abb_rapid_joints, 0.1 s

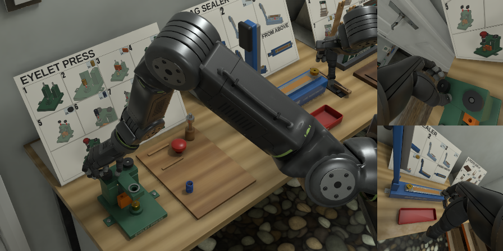R joints 118 6 -101 102 79 -81 98, 466 88 279, 0 0 -100, 100 0 0, 81, tips 13 -10 103, 18 89 104, 3 89 105, -11 90 102, -24 88 86. L joints -23 134 -41 110 67 -35 136, 309 621 110, 0 0 -100, 2 -100 0, 39, tips 12 -14 104, 20 -65 105, 5 -65 105, -8 -34 56, -18 -33 50. Torso joints 705. Base. Camera -425 475 939, 73 -5 -68, -5 -100 1
T_ROB_R: MoveAbsJ [118.0,6.0,-100.5,102.3,78.6,-80.9,98.2], vmax, fine, tool0;
T_ROB_R: g_MoveTo 80.6;
T_ROB_R: Set_thumb [12.5,-10.3,103.3];
T_ROB_R: Set_index [17.8,89.0,104.3];
T_ROB_R: Set_middle [3.3,89.5,105.3];
T_ROB_R: Set_ring [-10.6,89.9,102.2];
T_ROB_R: Set_little [-23.7,87.8,85.8];
T_ROB_L: MoveAbsJ [-23.0,133.9,-40.6,109.8,67.3,-34.6,136.0], vmax, fine, tool0;
T_ROB_L: g_MoveTo 38.7;
T_ROB_L: Set_thumb [12.5,-13.9,104.2];
T_ROB_L: Set_index [20.0,-65.0,105.1];
T_ROB_L: Set_middle [5.5,-65.3,105.1];
T_ROB_L: Set_ring [-8.1,-34.0,55.6];
T_ROB_L: Set_little [-17.7,-32.8,49.8];
Set_torso [705.1];
Set_base [0.0,0.0,0.0];

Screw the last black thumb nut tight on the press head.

T_ROB_L: MoveAbsJ [-24.2,134.1,-39.2,109.0,72.0,-36.2,135.6], vmax, fine, tool0;
T_ROB_L: g_MoveTo 38.8;
T_ROB_L: Set_thumb [12.3,-13.9,104.1];
T_ROB_L: Set_index [20.5,-65.4,105.1];
T_ROB_L: Set_middle [4.8,-66.1,104.9];
T_ROB_L: Set_ring [-8.1,-34.0,55.8];
T_ROB_L: Set_little [-17.4,-33.1,49.0];
Set_base [0.1,0.0,0.0];
